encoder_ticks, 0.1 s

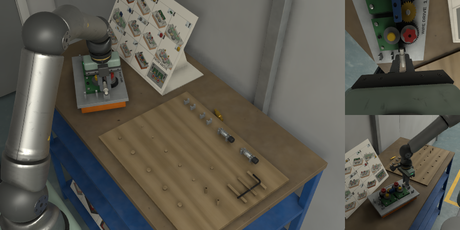R joints -28 28 13 101 -7 53 -22, 445 318 89, 0 0 -100, 91 -41 0, 14. Torso joints 510. Base. Camera -39 -680 1040, 43 56 -71, 80 -61 0
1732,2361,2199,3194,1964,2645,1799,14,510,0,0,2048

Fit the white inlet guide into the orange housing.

1732,2366,2200,3197,1962,2638,1796,7,510,0,0,2048
